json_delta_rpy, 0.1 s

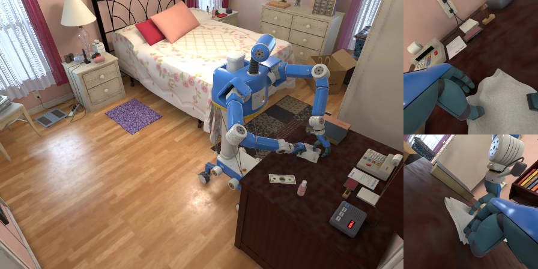R 541 -58 844, 21 38 -90, 43 79 44, 0, tips 21 44 80, 17 48 124, 6 44 75. L 623 32 848, -10 -11 -99, -99 -8 11, 45, tips 15 -17 124, 21 -76 125, 4 -76 125. Base. Camera 1011 -1387 2121, -55 51 -66, 69 72 -2

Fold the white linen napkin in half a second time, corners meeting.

{"right": {"index": {"index_x": 0.2, "index_y": -1.8, "index_z": -0.5}}, "left": {"grip": 0.41, "thumb": {"thumb_x": -0.1, "thumb_y": -5.3, "thumb_z": 0.0}, "index": {"index_x": 0.0, "index_y": 5.2, "index_z": 0.0}, "middle": {"middle_x": 0.0, "middle_y": 5.1, "middle_z": 0.5}}}
